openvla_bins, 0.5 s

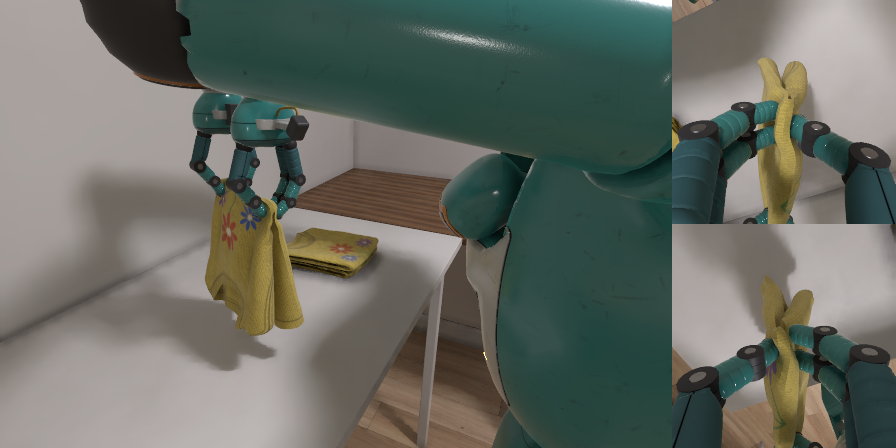R -179 -61 658, -4 94 34, 79 -18 59, 5, tips 0 -11 143, 12 11 145, -12 12 145. L -96 -22 559, -4 94 34, -78 18 -59, 3, tips 0 10 143, 12 -10 145, -12 -10 145. Base. Camera 1229, -1 -93 -37

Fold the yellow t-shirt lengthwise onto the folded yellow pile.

129 117 144 123 171 155 0 128 128 128 128 128 128 128 128 128 106 122 131 123 171 155 0 128 128 128 128 128 128 128 128 128 128 128 128
